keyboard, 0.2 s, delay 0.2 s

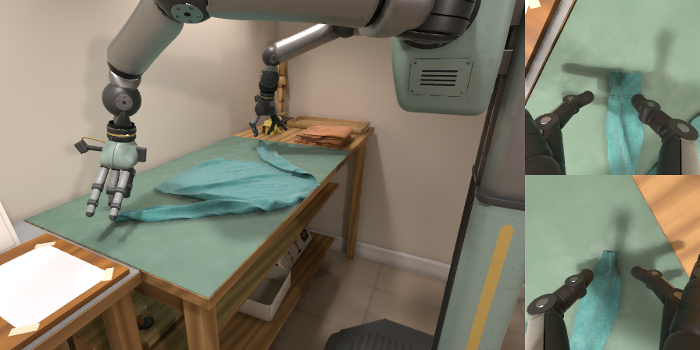R -3 323 1332, -12 97 21, 86 0 51, 45, tips 0 -32 145, 23 100 131, 0 31 147, -23 102 129. L -340 322 688, -18 98 0, -2 0 100, 45, tips 0 33 145, 23 -103 129, 0 -31 147, -23 -103 129. Base. Camera 1207, 0 36 93, 100 1 0

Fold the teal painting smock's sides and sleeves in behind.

R> r20 s12 k1 e7 j1 L> d28 r20 w9 q7 l1 x1
